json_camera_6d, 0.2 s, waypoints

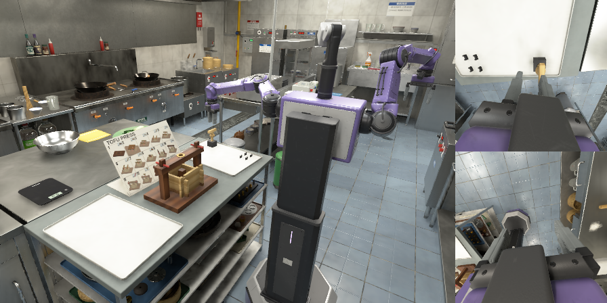R 983 -270 1472, -2 91 42, 85 23 -46, 94. L -102 -202 1886, -2 92 40, -66 -31 68, 36. Base. Camera 805, 2 -91 -42
{"right": {"position": [0.983, -0.270, 1.472], "rotation": [0.519, -0.347, 0.781, 0.855, 0.231, -0.465], "gripper": 0.094}, "left": {"position": [-0.102, -0.202, 1.886], "rotation": [-0.750, 0.253, -0.612, -0.662, -0.314, 0.681], "gripper": 0.036}, "base": [0.000, 0.000, 0.000]}

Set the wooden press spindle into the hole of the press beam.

{"right": {"position": [0.982, -0.269, 1.472], "rotation": [0.519, -0.347, 0.782, 0.855, 0.231, -0.465], "gripper": 0.094}, "left": {"position": [-0.106, -0.191, 1.924], "rotation": [-0.657, 0.296, -0.693, -0.754, -0.284, 0.593], "gripper": 0.036}, "base": [0.000, 0.000, 0.000]}
